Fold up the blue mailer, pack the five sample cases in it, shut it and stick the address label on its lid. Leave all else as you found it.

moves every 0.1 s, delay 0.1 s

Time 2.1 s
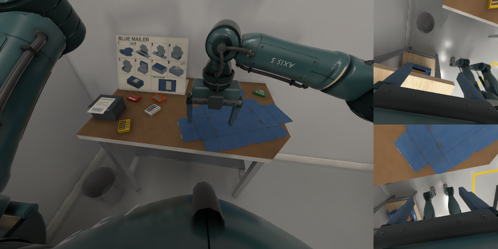C546 R518576324500600499600500491110e589534300 L377570297500600501599500490110e449509310

hold
R500498500 L500498500
R500491500e500491500 L500492500e500491500
R500483500e500483500 L500483500e500482500
R500477500e500477500 L500477500e500478500
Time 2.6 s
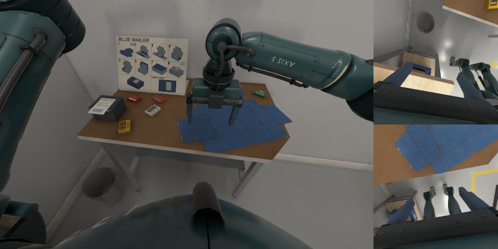C546 R518576324500600500600500491110e588535300 L376570297500600501599500490110e449509310

R500474500e499476500 L500473500e501477499
R500476500e500478500 L500475500e501478499
R500480500e500481500 L500480500e500480500
R500480500e500480500 L500481500e500480500
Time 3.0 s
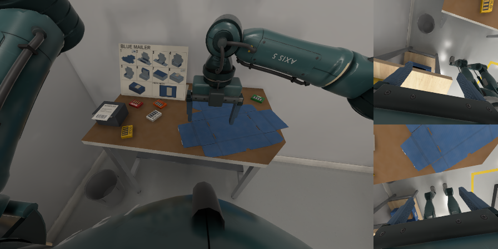C546 R518574324500600500600500491110e588533300 L377568297500600501599500490110e449508310

R500480500e500480500 L500481500e500480500
R500481500e500481500 L500481500e500481500
R500485500e500483500 L500484500e500483501
R500491500e501487500 L500490500e499487502
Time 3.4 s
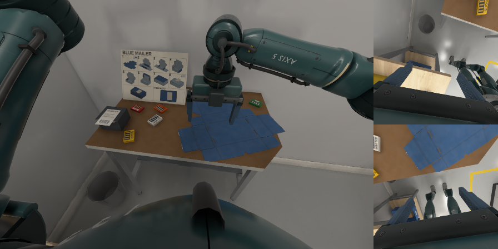C546 R518574324500600500600500491110e588533300 L377569297500600501599500490110e449508310

hold
hold
hold
hold
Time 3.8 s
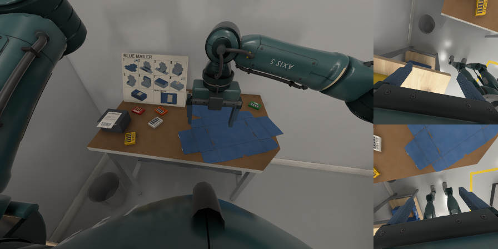C546 R518576324500600499600500491110e589534300 L377570297500600501600500490110e449509311

hold
L500500500 B500499501
B501497502
B503493503
B504489505
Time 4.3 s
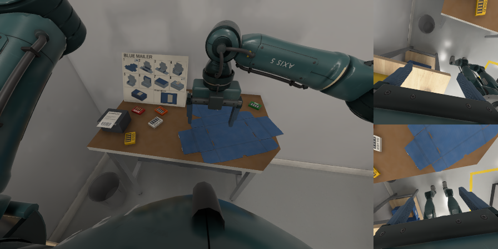C546 R518576324500600500600500491110e589534301 L377571297500600501599500490110e450509311

B505486508
B506483510
B508479511
B509476512
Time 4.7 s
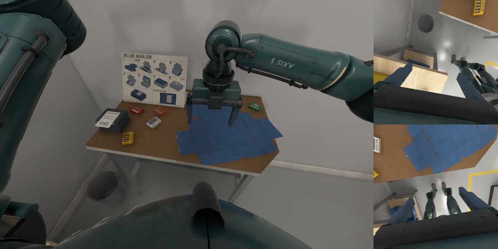C546 R518576324500600500600499491110e589534301 L377571297500600501599500490110e450509311

B510474514
B511472515
B511469517
B512467518
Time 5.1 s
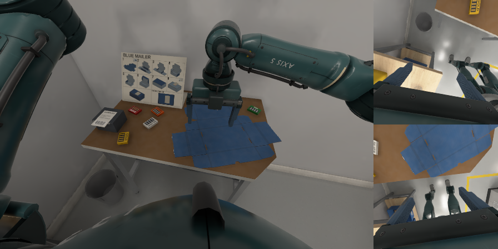C546 R518576324500600499600500491110e587534299 L377571297500600501599500490110e448509311

B513465519
B514464519
B514463520
B514462520
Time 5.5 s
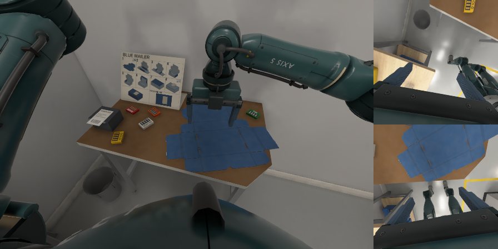C546 R518576324500600499600500491110e588534300 L377571297500600501599500490110e449509311

B515461521
B515461521
B515461521
B514462520
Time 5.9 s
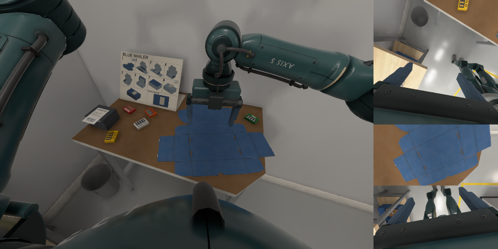C546 R518576324500600499600500491110e588534300 L377570297500600501599500490110e449509311

B514462520
B514463520
B514465519
B513467518
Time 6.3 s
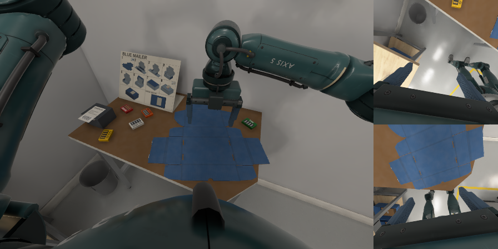C546 R518576324500600499600500491110e588534300 L376570297500600501599500490110e449509311

B512468517
B511470516
B510473515
B509476513
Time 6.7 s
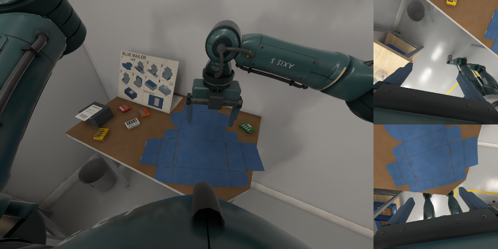C546 R518576324500600499600500491110e587534300 L376570297500600501599500490110e448509311

B508478511
B507481510
B505485509
B504488507
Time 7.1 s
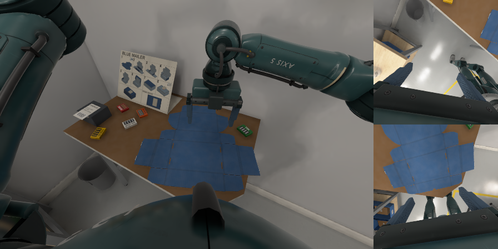C546 R518576324500600499600500491110e588534300 L376570297500600501599500490110e449509311

B503491504
B502495502
hold
hold
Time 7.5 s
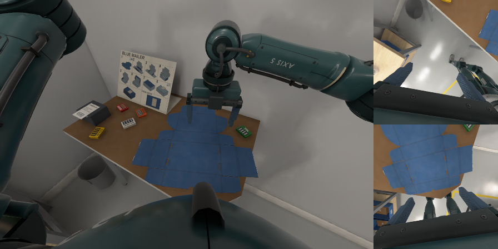C546 R518576324500600499600500491110e588534300 L376570297500600501599500490110e449509311

R499500500500500500460 L499500500500500500460
R500500500500500500460 L500500500500500500460
R501500500500500500460 L501500500500500500460
R500500500500500500460 L500500500500500500460
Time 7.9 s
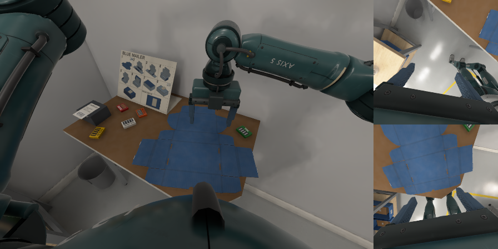C546 R518576324500600499600500491089e588534300 L377570297500600501600500490091e449509311

R500500500500500500460 L500500500500500500460
R500500500500500500461 L500500500500500500460
L500500500500500500467
hold
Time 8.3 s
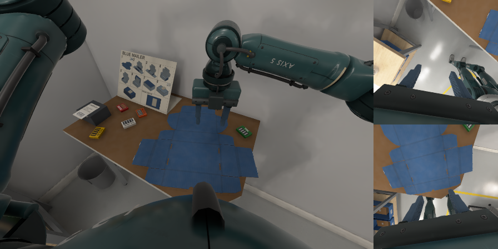C546 R518576324500600499600500491053e589534300 L377570297500600501599500490062e449509311

hold
hold
hold
hold
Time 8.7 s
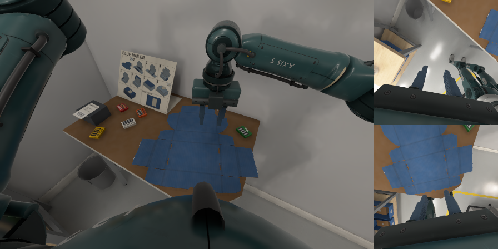C546 R518576324500600499600500491041e589534300 L377570297500600501599500490040e449509311

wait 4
L498501499500501501500
L497502498499502503500
L495504497499503504500
L493504497499505505500
L492505496498506506500
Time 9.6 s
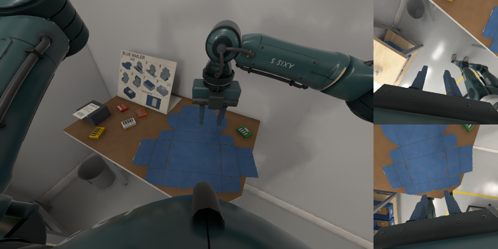C546 R518576324500600499600500491041e589534300 L375572296495600500599505486040e450510311

L491506494497507507500
L489506493496507508500
L487505492496508509500
L486505490495509510500e504507502
